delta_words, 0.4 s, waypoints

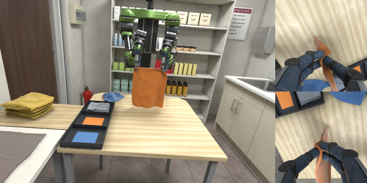R 10 226 1113, -2 99 -17, 13 17 98, 0, tips 0 -10 145, 12 4 146, -12 4 147. L 196 226 1095, -1 99 -16, -45 -15 -88, 0, tips 0 10 146, 12 -3 145, -12 -5 147. Base. Camera 534, 3 34 94, 100 -8 0

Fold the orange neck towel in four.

R left 3 down 24 away 35 tipaway 3 open 1t500526486i500482490m500478488 L right 3 down 23 away 37 tipaway 2 cw 1t500474486i500517492m500521489 B500500500
